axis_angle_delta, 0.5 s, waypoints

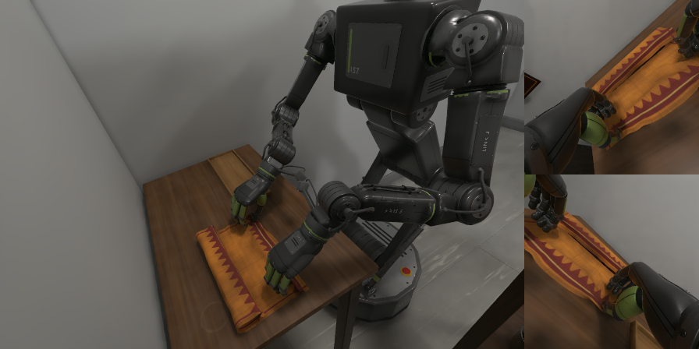R 529 19 22, 29 3 -96, 94 19 29, 20, tips 15 29 124, 21 65 125, 4 63 125, -13 59 122, -28 61 109. L 528 219 23, 10 -1 -99, -99 7 -10, 29, tips 15 -24 124, 21 -69 125, 4 -69 125, -13 -69 122, -28 -72 109. Base. Camera 652 504 549, -29 -75 -60, -88 45 -14

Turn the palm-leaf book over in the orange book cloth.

right position: 0.0 0.0 0.5; rotation: 0.36 -0.91 0.23 0.1; gripper: 2.8; thumb: 0.0 -0.4 0.0; index: 0.0 0.3 0.0; middle: 0.0 0.5 0.0; ring: 0.0 1.1 -0.1; little: 0.1 1.1 0.0
left position: 0.0 0.0 0.6; rotation: 0.23 -0.97 0.11 0.1; gripper: 2.9; thumb: 0.0 0.0 0.0; index: 0.0 -0.1 0.0; middle: 0.0 0.0 0.0; ring: 0.0 0.0 0.0; little: 0.0 0.0 0.0
